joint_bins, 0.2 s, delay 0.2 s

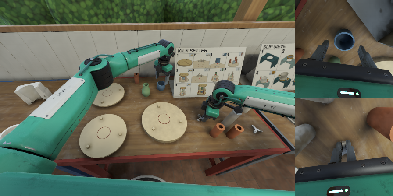R joints 90 62 -102 120 -96 79 -11, 484 -292 832, 0 0 -100, -94 33 0, 12. L joints 89 -3 -90 46 89 -90 1, 730 -59 901, 0 0 -100, -74 -67 0, 76. Torso joints 558. Base. Camera 135 2 1349, 68 4 -73, 6 -100 0

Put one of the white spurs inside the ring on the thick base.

128 128 128 128 128 129 128 1 128 128 128 128 128 128 128 176 128 128 128 128
